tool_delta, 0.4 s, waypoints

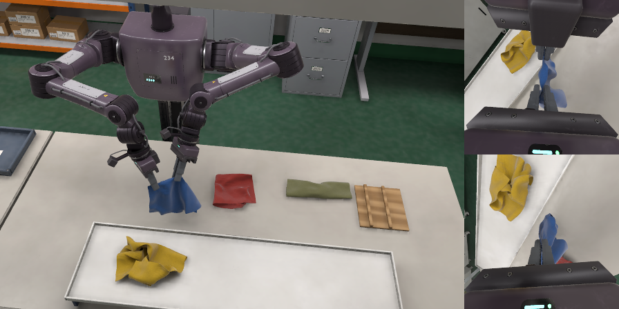R -218 1095 908, 27 94 -19, -48 31 82, 3. L -149 1095 948, -27 84 -47, -48 31 82, 9. Base. Camera 2130, 2 72 69, 100 -3 0

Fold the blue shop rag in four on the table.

R526516489504509527503 L522494512487508524497
